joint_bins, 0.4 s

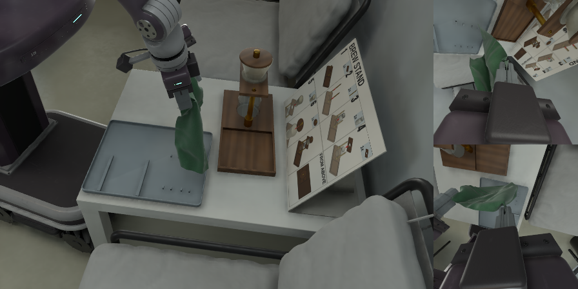R joints -9 29 15 95 20 33 -41, 502 -79 287, 13 20 -97, 57 -82 -10, 2. L joints -16 41 3 136 0 -42 136, 466 75 229, 64 -18 -75, 69 55 46, 5. Torso joints 486. Base. Camera 743 -652 844, -18 65 -74, 94 34 6

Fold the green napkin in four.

132 131 133 122 135 128 64 0 130 120 116 119 128 181 118 0 128 128 128 128
